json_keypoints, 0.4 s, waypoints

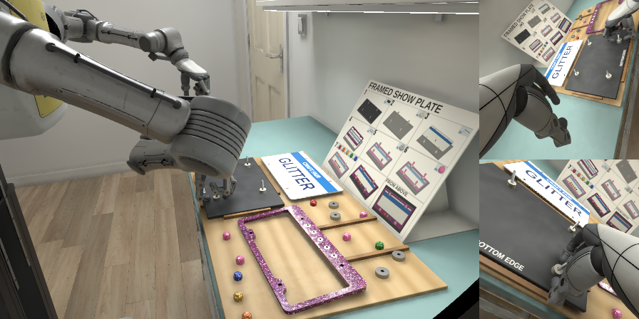R 452 3 25, 1 0 -100, 100 0 1, 15, tips 16 29 122, 17 75 124, 6 47 80, -11 44 71. L 458 376 198, -2 -2 -100, -75 67 0, 14, tips 16 -29 122, 18 -72 123, 7 -47 80, -11 -43 72. Base. Camera 364 -862 500, 17 91 -39, 98 -21 -7
{"right": {"points": [450.7, 3.0, 145.1, 434.4, 3.3, 24.9, 469.7, 3.4, 25.3], "thumb": [16.2, 29.5, 122.1], "index": [17.4, 75.3, 123.6], "middle": [6.3, 46.7, 79.6], "ring": [-10.8, 43.5, 70.9]}, "left": {"points": [460.2, 378.2, 317.6, 445.0, 387.3, 197.6, 470.7, 364.4, 197.6], "thumb": [16.2, -29.1, 122.1], "index": [18.0, -72.3, 123.3], "middle": [6.5, -47.0, 80.3], "ring": [-10.7, -43.1, 71.6]}, "base": [0.0, 0.0, 0.000]}

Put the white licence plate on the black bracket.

{"right": {"points": [461.5, 1.1, 181.1, 445.9, 1.4, 60.9, 479.5, 1.5, 61.2], "thumb": [15.8, 29.6, 122.5], "index": [17.7, 72.2, 123.7], "middle": [6.7, 46.6, 79.5], "ring": [-11.0, 43.5, 70.8]}, "left": {"points": [545.4, 354.0, 277.5, 524.6, 349.3, 158.2, 554.7, 332.5, 158.6], "thumb": [16.0, -28.9, 122.2], "index": [17.9, -72.4, 123.3], "middle": [6.5, -47.1, 81.0], "ring": [-10.7, -43.1, 71.7]}, "base": [0.1, 0.3, 0.000]}
